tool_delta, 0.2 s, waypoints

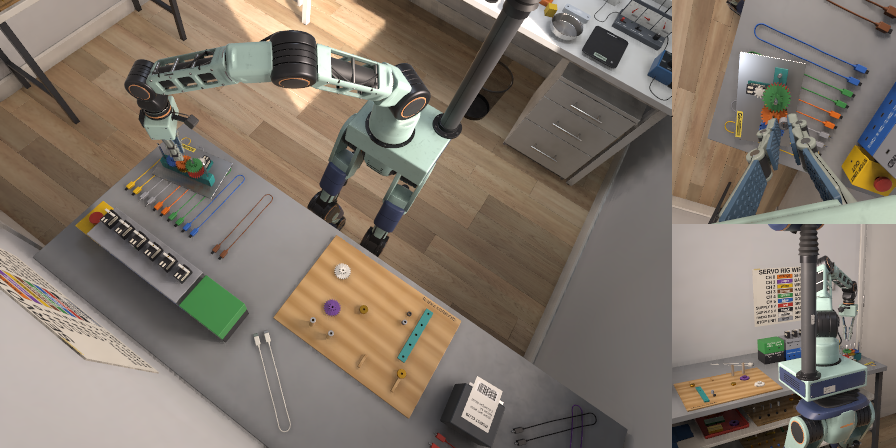R -340 1007 641, 1 100 0, 5 0 -100, 13. Base. Camera 1173, 10 91 40, 99 -11 0

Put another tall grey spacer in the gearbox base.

R475475501500499500495 B500500500
